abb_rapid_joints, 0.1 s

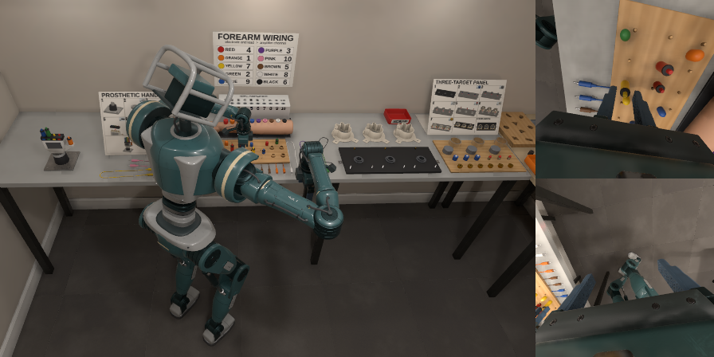R joints 108 91 -102 136 -86 95 -90, 290 -343 1022, 0 0 -100, -71 -70 0, 110. L joints 74 28 -92 91 -105 81 13, 464 95 864, 0 0 -100, 79 62 0, 29. Torso joints 429. Base. Camera -681 -781 2120, 60 38 -71, 58 -81 6
T_ROB_R: MoveAbsJ [108.0,91.2,-101.6,135.8,-85.8,94.8,-89.8], vmax, fine, tool0;
T_ROB_R: g_MoveTo 110.0;
T_ROB_L: MoveAbsJ [73.5,27.7,-91.7,91.5,-105.2,81.1,13.3], vmax, fine, tool0;
T_ROB_L: g_MoveTo 29.1;
Set_torso [429.2];
Set_base [0.0,0.0,0.0];

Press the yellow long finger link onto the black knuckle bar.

T_ROB_L: MoveAbsJ [73.0,27.5,-92.0,91.0,-105.7,80.6,13.1], vmax, fine, tool0;
Set_base [-0.1,0.1,0.0];
